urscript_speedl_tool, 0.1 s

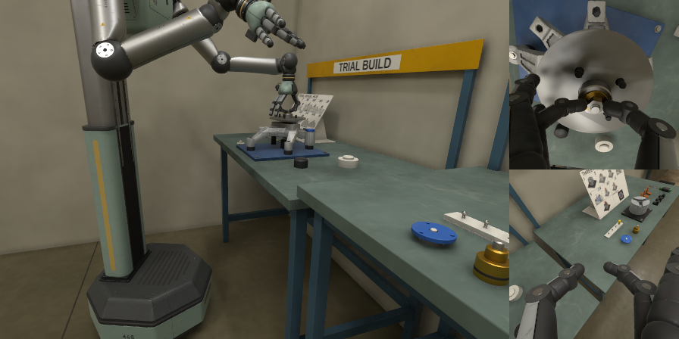R 100 -105 763, 74 54 -40, -48 0 -88, 25, tips 0 -22 145, 23 100 131, 0 21 147, -23 102 129. L 160 120 1411, 0 100 -1, 89 0 46, 18, tips 0 20 129, 23 -78 145, 0 -16 131, -23 -77 145. Base. Camera 1088, 0 28 96, 100 -1 0

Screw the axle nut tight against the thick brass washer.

speedl(in_tool([0.000, 0.000, 0.000, 0.00, 0.00, 0.00]), a=5) # right
rq_move(204) # right
set_thumb([0.000, 0.000, 0.000]) # right
set_index([0.000, 0.000, 0.000]) # right
set_middle([0.000, 0.000, 0.000]) # right
set_ring([0.000, 0.000, 0.000]) # right
speedl(in_tool([0.006, -0.005, 0.003, 0.00, 0.02, -0.27]), a=5) # left
rq_move(196) # left
set_thumb([0.000, 0.013, -0.001]) # left
set_index([0.000, -0.100, -0.050]) # left
set_middle([0.000, -0.022, -0.001]) # left
set_ring([0.000, -0.090, -0.050]) # left
set_base([0.000, 0.000, 0.00])
